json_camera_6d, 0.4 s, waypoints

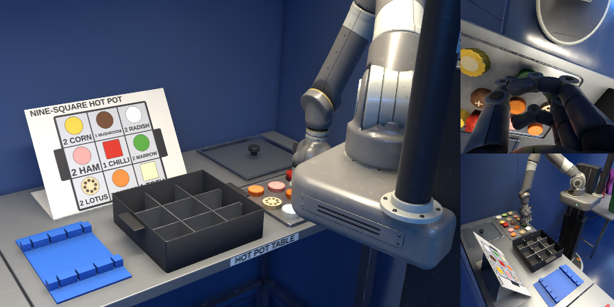R 217 125 1499, -6 94 34, -59 24 -77, 49, tips 0 -58 186, 30 -25 120, 0 14 190, -30 -25 119. Base. Camera 725, 3 -92 -38
{"arm": {"position": [0.217, 0.125, 1.499], "rotation": [0.805, 0.249, -0.539, -0.591, 0.240, -0.771], "gripper": 0.049, "thumb": [0.000, -0.058, 0.186], "index": [0.030, -0.025, 0.120], "middle": [0.000, 0.014, 0.190], "ring": [-0.030, -0.025, 0.119]}, "base": [0.000, 0.000, 0.000]}

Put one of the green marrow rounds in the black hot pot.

{"arm": {"position": [0.218, 0.108, 1.490], "rotation": [0.804, 0.249, -0.539, -0.591, 0.239, -0.771], "gripper": 0.034, "thumb": [0.000, -0.057, 0.187], "index": [0.030, -0.026, 0.120], "middle": [0.000, 0.012, 0.189], "ring": [-0.030, -0.026, 0.120]}, "base": [0.000, 0.000, -0.001]}
